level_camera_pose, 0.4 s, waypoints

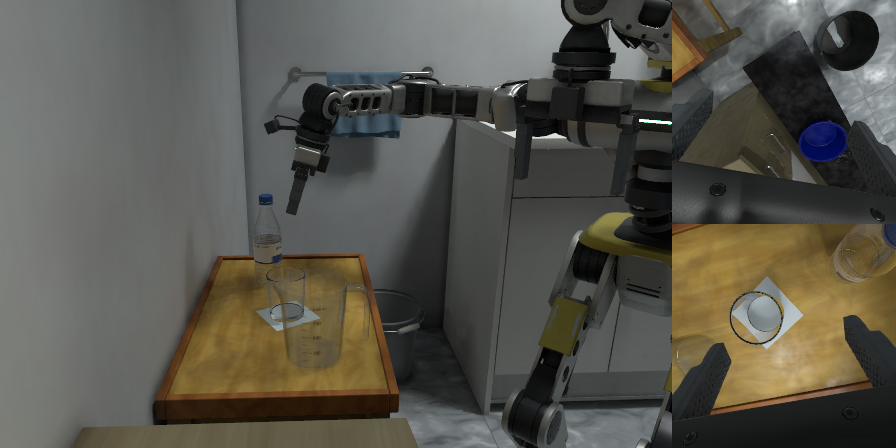R -87 306 1086, -29 96 -2, -2 2 100, 94. L 294 161 684, 0 100 0, 74 0 -68, 110. Camera 539, 0 31 95, 100 0 0
R478577521471596498498502600094 L574540421500600500574500432110

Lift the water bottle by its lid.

R473569531485599499503501600085
